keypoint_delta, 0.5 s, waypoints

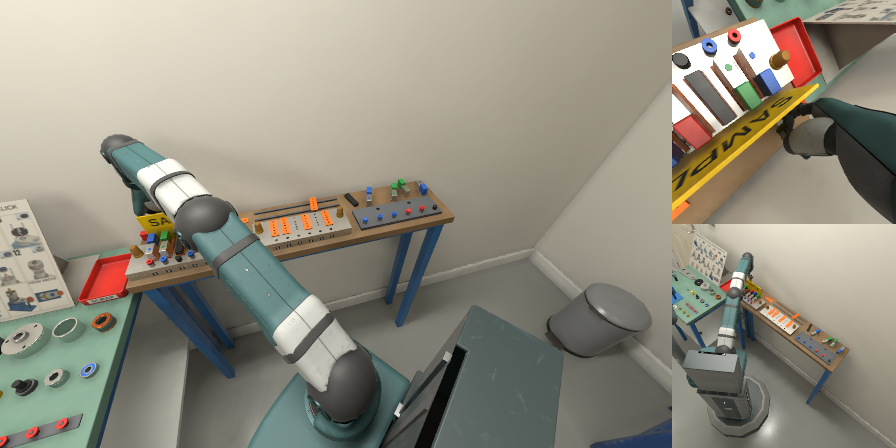R -502 526 586, 38 83 41, -81 51 -29, 0, tips 33 78 95, 29 110 121, 5 41 64. Base. Head -53 44. Camera 600, 0 69 72, 100 0 0

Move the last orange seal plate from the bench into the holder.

R559503520511496494503501494t500500501i500499501m500500500 B500500500
